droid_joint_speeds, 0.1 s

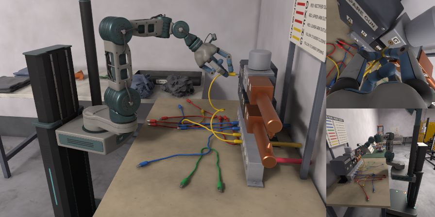R joints 18 -78 -9 110 40 35 100, 575 201 283, 70 17 -69, 23 -97 0, 0, tips 0 -11 157, 25 0 157, 0 7 155, 23 0 98. Torso joints 556. Base. Camera 758 -962 601, -35 86 -38, 93 36 -2

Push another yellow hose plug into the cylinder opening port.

[0.16, 0.22, 0.09, -0.18, -0.53, 0.11, -0.16, 1.00, 0.000, 0.000, 0.000, 0.000, 0.000, 0.000, 0.000, 0.000, 0.000, 0.000, 0.000, 0.000, 0.000, 0.000, 0.000, 0.00]
